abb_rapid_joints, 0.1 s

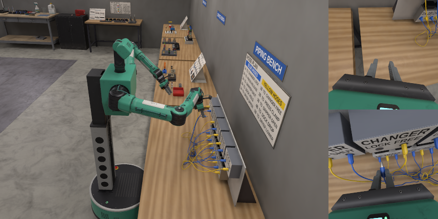R joints 84 17 -87 88 63 -84 72, 680 -6 236, 37 -1 -93, -1 -100 0, 13. L joints 28 106 -55 137 56 -27 37, 427 416 216, 58 -21 -79, -33 -94 0, 33. Torso joints 731. Base. Camera 366 -1591 1184, 1 87 -50, 100 1 3
T_ROB_R: MoveAbsJ [83.8,17.0,-87.3,87.6,63.2,-83.7,72.0], vmax, fine, tool0;
T_ROB_R: g_MoveTo 12.8;
T_ROB_L: MoveAbsJ [28.0,106.4,-55.4,136.5,55.7,-27.2,37.0], vmax, fine, tool0;
T_ROB_L: g_MoveTo 32.8;
Set_torso [731.0];
Set_base [0.0,0.0,0.0];

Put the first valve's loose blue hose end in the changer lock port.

T_ROB_R: MoveAbsJ [83.6,16.0,-87.2,83.9,63.1,-82.3,69.6], vmax, fine, tool0;
T_ROB_R: g_MoveTo 0.0;
T_ROB_L: MoveAbsJ [28.0,106.4,-55.4,136.6,55.7,-27.2,37.1], vmax, fine, tool0;
